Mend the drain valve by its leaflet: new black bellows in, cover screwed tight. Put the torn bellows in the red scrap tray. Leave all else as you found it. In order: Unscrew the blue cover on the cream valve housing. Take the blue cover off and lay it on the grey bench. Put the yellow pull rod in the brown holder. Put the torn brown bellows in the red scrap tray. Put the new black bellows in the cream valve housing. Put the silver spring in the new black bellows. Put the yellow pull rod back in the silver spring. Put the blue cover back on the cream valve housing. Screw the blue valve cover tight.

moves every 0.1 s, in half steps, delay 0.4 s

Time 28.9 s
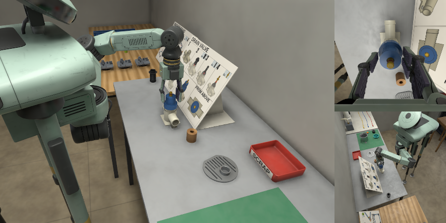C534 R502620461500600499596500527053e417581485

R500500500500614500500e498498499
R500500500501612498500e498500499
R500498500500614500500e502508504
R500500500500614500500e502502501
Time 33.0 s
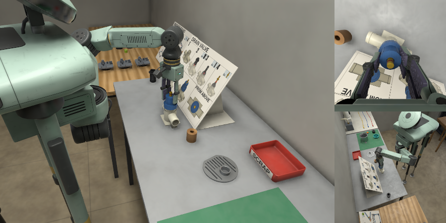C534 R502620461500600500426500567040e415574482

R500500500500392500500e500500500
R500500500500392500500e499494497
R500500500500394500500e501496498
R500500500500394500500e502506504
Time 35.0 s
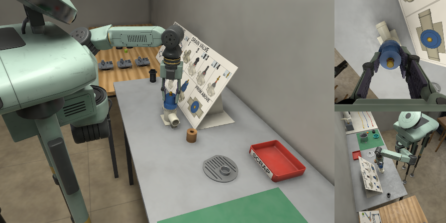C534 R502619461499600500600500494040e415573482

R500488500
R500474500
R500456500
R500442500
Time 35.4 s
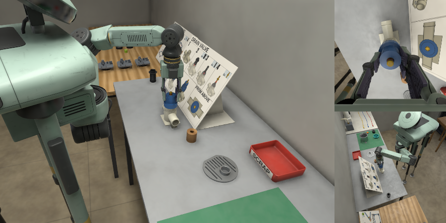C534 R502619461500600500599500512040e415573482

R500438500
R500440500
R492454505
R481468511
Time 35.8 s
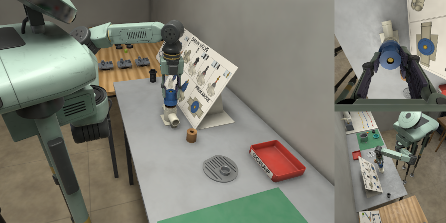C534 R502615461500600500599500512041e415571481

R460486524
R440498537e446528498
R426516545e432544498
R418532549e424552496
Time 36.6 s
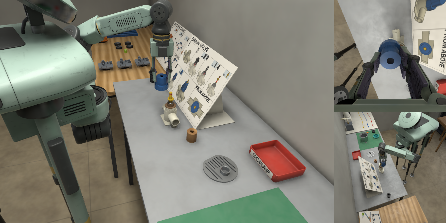C534 R492600467500600500599500512040e405571478

R472586520e458516477
R482578512e472514484
R492564505
R499548502
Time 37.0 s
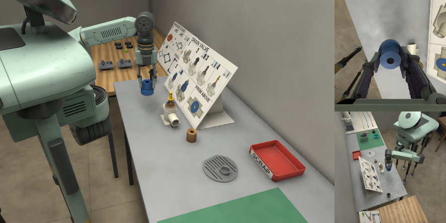C534 R475614477500600499599500512040e389580473

R500536500
R500530500
R501520498
R500512500
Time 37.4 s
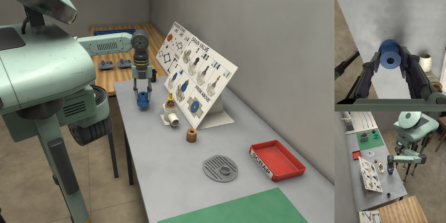C534 R471631480500600499599500512040e382585470

hold
hold
hold
R500500500
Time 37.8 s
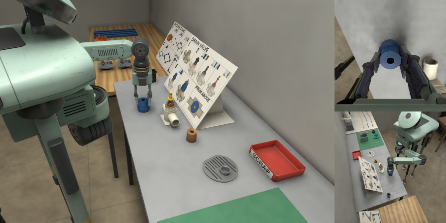C534 R471637480500600500599500512040e382587471

hold
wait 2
R500500500500500500515
R500500500500500500513
hold
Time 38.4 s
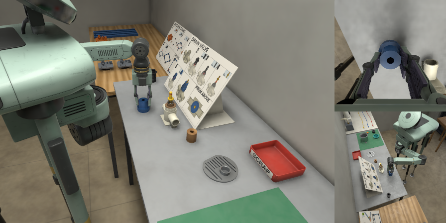C534 R471637481500600500599500512040e382587471

hold
hold
hold
R500496500
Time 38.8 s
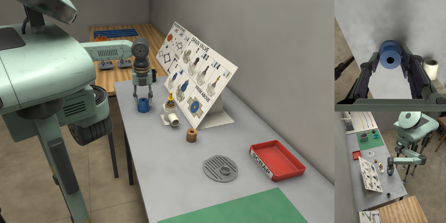C534 R471637481500600500599500512051e382587471

R498486499
R499470497
R499452497
R505434496
R515418491
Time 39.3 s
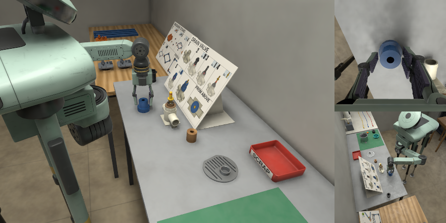C534 R471637481500600500599500512053e382587471

R531414482
R549416470e557458518
R564428461e574476536
R577442452e589484543
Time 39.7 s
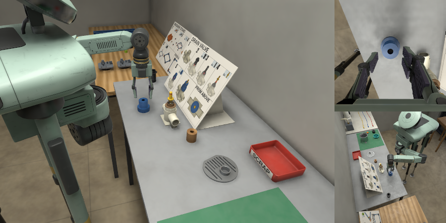C534 R471625480500600500599500512053e383583470

R583460449e595482538
R582478451e591480528
R574494455e579480518
R555512467
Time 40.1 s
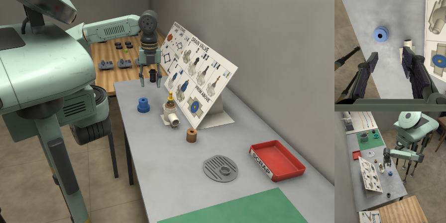C534 R480610474500600500599500512053e393574473

R536526478
R517538489
R505542496
R500536500
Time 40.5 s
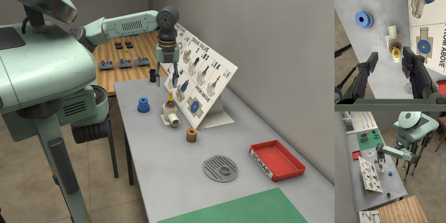C534 R497605464499600500599501512053e412570479

R499528502
R499518502
R500512500
hold
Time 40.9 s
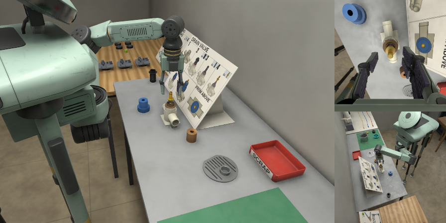C534 R502611461500600500599501512053e416571481

hold
hold
R500500500500500500460
R501500503500500500460
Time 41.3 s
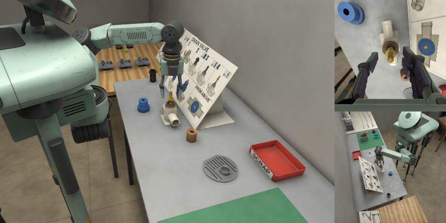C534 R502616461500600500599500512053e415573482

R501500503500500500460
R500500500500500500460
R500500500500500500463
hold
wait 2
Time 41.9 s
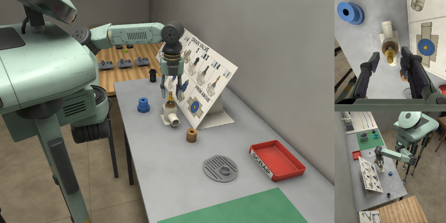C534 R502616462500600500599500512043e415573482

hold
hold
R500494500
R500482500
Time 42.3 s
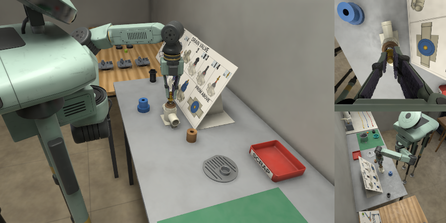C534 R502616462500600500599500512011e415573482

R500468500
R500452500
R501446498
R502452497
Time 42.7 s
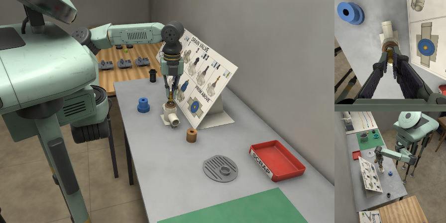C534 R502616462500600500599500512010e415573482

R507462490500502500500
R516472472500506500500
R530484450500512500500e543486500
R542496432500518500500e573508516
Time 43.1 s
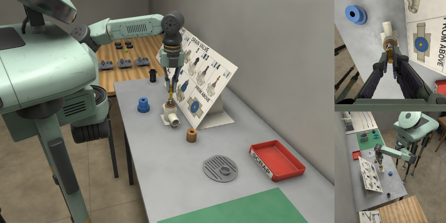C534 R502607461500600500599500512010e416569480

R551508418500522500500e588514519
R556522415500524500500e590506509
R554534418500524500500e596520510
R549548425498524499500e592534512
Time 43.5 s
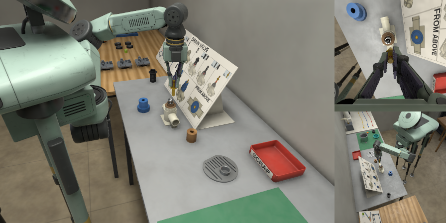C534 R505600456500600500600500507010e421565479

R540560438498522499500e573532509
R526562457498518499500e544526505
R512554474499512497500e523522505
R505544489
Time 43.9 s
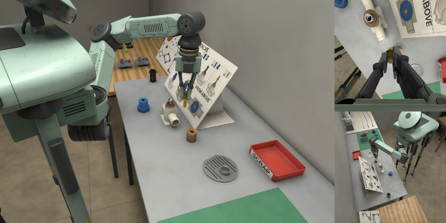C534 R516604438499600501600501490010e441567481

R501530498
R500518500
R499510502
hold
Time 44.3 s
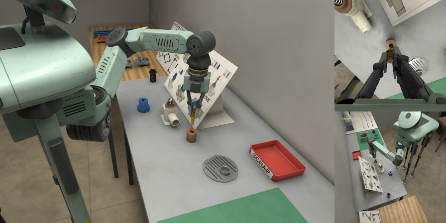C534 R522616428499600500597501477010e452573483

hold
hold
hold
R500502500
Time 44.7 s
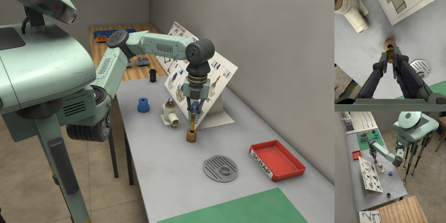C534 R522621428500600500597500477010e452575484

R501506503
R501508503
R501508503
R500508500
R500510500
R500512500
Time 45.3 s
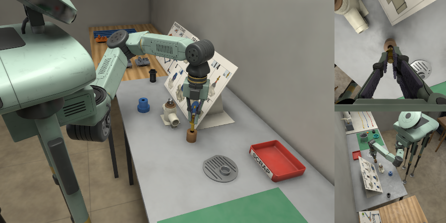C534 R522622428500600500597500477010e452575484

R500512500
R500512500
R500510500
R500510500
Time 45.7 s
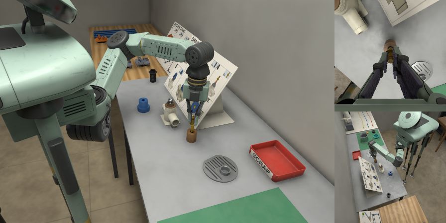C534 R522624429500600500597500477010e452576484

R500510500
R500512500
R500512500
R500510500
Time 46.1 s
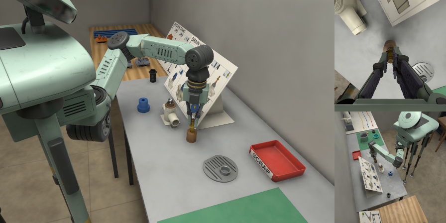C534 R522626429500600500597500477010e452577484

R500510500
R500512500
R500512500
R500512500
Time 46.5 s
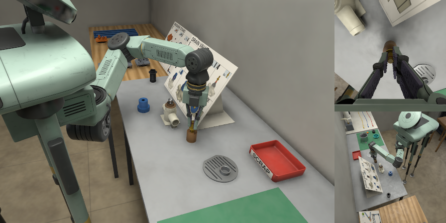C534 R522629429500600500597500477010e452578485

R500510500
R500510500
R498510499
R500500500
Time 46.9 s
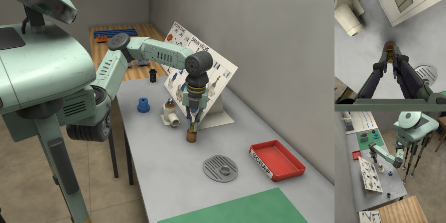C534 R522631429500600500597500477010e452579485

hold
hold
hold
hold
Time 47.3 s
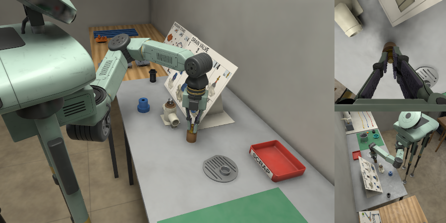C534 R522632429500600500597500477010e452579485

hold
R500500500500500500538
hold
hold
hold
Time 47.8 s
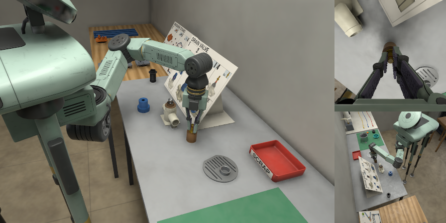C534 R522632429500600500597500477010e452579485

hold
hold
hold
hold
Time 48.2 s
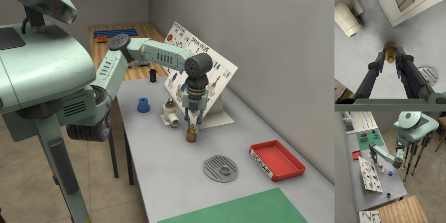C534 R522632429500600500597500477024e452579485

R500498500
R498488499
R498472499
R499452502
R496438509
